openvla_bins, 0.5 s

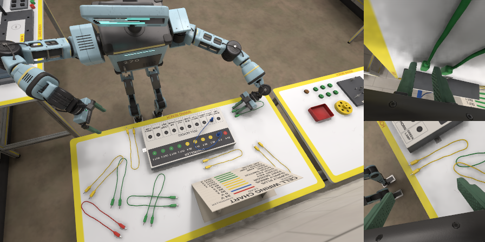R -392 -2 924, 41 42 81, 0 89 -46, 110. L 347 -73 1238, -74 56 37, 42 82 -40, 28. Base. Camera 1056, 7 -46 -88

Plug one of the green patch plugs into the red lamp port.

128 128 128 128 128 128 255 126 129 129 128 128 128 0 128 128 128
